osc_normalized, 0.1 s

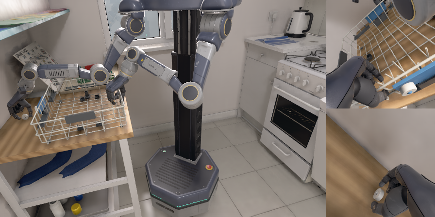R 568 -576 840, -8 -2 -100, 75 -66 -5, 23, tips 15 21 124, 15 74 125, 6 44 73, -10 40 65, -22 40 57. L 330 -162 897, 0 0 -100, -76 65 0, 9, tips 15 -30 124, 15 -64 125, 6 -43 75, -10 -40 66, -21 -39 59. Base. Camera 924 474 1328, -73 -47 -50, -51 86 -6

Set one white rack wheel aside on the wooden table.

[0.001, -0.001, 0.014, 0.000, 0.000, 0.000, 0.52, 0.000, 0.000, 0.000, 0.000, 0.000, 0.000, 0.000, 0.000, 0.000, 0.000, 0.000, 0.008, 0.000, 0.000, 0.000, 0.000, 0.000, 0.000, 0.000, 0.000, 0.000, 0.81, 0.000, 0.000, 0.000, 0.000, 0.000, 0.000, 0.000, 0.000, 0.000, 0.000, 0.000, 0.000, 0.000, 0.000, 0.000, 0.000, 0.000, 0.000]
